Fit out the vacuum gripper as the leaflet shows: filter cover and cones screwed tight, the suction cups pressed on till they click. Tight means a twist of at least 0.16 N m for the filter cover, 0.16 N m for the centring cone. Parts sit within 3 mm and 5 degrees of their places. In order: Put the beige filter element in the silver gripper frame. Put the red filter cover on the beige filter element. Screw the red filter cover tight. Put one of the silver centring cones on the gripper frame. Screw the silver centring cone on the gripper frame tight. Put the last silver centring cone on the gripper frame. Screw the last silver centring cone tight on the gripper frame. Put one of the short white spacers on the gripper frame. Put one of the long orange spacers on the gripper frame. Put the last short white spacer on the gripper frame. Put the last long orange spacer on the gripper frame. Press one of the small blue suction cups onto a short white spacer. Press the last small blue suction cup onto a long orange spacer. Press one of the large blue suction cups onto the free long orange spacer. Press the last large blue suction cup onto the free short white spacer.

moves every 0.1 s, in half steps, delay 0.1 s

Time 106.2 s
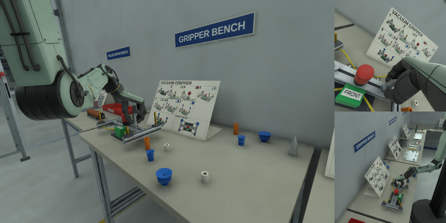C515 R457564442495600500589505545018t518536648i531573650m508572649r487551567e437510342

R500502500498564500500
R500502500498564500500t504522493
R500502500498564500500
R500502500498564500500
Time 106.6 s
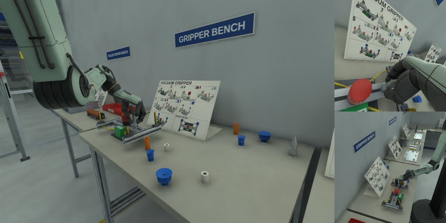C515 R456564441496600503600504497018t517536648i531573650m508572649r487551567e435506356

R500500500498544502500
R500500500498518502500
hold
hold
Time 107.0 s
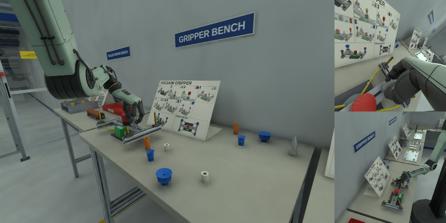C515 R456564441496600503595504470018t517536648i531573650m508572649r487551567e434504363

R500502500t503515496i499491497m500494497
Rt501503499i500498499m500499499
R500502500500498500500t500499500i500501500m500501500
R500502500500494500500
R500502500498472500500i499501500m500501500
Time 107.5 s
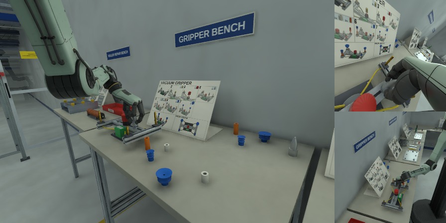C515 R456564440496600503596504472021t518534648i531574650m508573649r487551567e434504362

R500500502498446500500t500499500m500501500
R500500500500436500500t500497500i500504500m500504500
R500500498502436500500t501495500i500506500m500507500r500498505
R500500500502436500500t501497500m500507501r500498506
